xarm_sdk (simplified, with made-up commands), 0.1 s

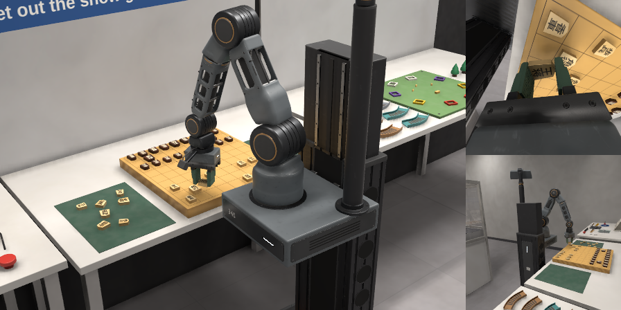R 138 -271 88, 1 0 -100, 59 -81 0, 36. Base. Camera 946 1176 968, -48 -76 -44, -84 55 -3
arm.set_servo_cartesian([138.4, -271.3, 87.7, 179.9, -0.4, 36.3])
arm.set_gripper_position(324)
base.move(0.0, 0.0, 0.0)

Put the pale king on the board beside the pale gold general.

arm.set_servo_cartesian([78.5, -274.0, 86.6, 180.1, 0.0, 21.8])
arm.set_gripper_position(269)
